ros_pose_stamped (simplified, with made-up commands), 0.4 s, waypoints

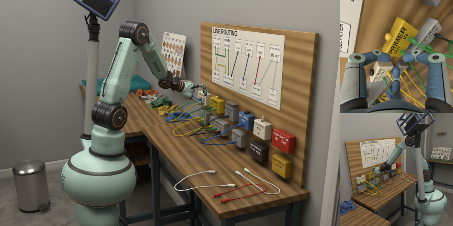R 531 202 208, 86 -2 -50, -50 2 -86, 31, tips 0 -23 133, 20 12 133, -21 12 133. Base. Camera -290 -1508 714, 33 90 -29, 94 -35 -2
pose: {position: {x: 0.5312, y: 0.2019, z: 0.2077}, orientation: {x: -0.604, y: 0.622, z: -0.357, w: 0.348}}
gripper: {position: 0.0308}
thumb: {thumb_x: 0.0000, thumb_y: -0.0231, thumb_z: 0.1329}
index: {index_x: 0.0202, index_y: 0.0118, index_z: 0.1327}
middle: {middle_x: -0.0205, middle_y: 0.0119, middle_z: 0.1327}
base: {forward: 0.0000, left: 0.0000, turn_left: 0.000}

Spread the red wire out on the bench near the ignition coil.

pose: {position: {x: 0.5123, y: 0.2026, z: 0.2217}, orientation: {x: -0.618, y: 0.636, z: -0.331, w: 0.323}}
gripper: {position: 0.0303}
thumb: {thumb_x: 0.0000, thumb_y: -0.0231, thumb_z: 0.1335}
index: {index_x: 0.0193, index_y: 0.0115, index_z: 0.1324}
middle: {middle_x: -0.0197, middle_y: 0.0116, middle_z: 0.1327}
base: {forward: 0.0000, left: -0.0002, turn_left: 0.000}
